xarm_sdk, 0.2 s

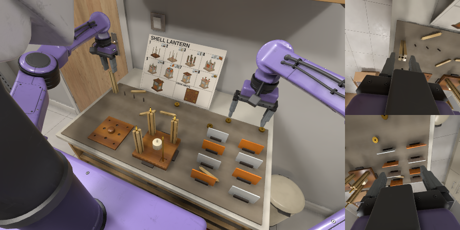R 515 -217 217, 0 0 -100, 0 -100 0, 94. L 636 448 159, 0 0 -100, -1 -100 0, 40. Base. Camera 39 -136 626, 65 26 -71, 40 -92 3
right.set_servo_cartesian([514.5, -217.1, 216.6, 179.9, 0.2, 0.1])
right.set_gripper_position(850)
left.set_servo_cartesian([636.5, 448.1, 158.7, -179.9, 0.1, -0.6])
left.set_gripper_position(362)
base.move(0.0, 0.0, 0.0)

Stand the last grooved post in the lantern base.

right.set_servo_cartesian([514.6, -216.9, 216.6, 179.9, 0.2, 0.1])
left.set_servo_cartesian([635.3, 447.7, 138.5, -179.9, 0.1, -0.7])
base.move(0.1, 0.0, 0.0)
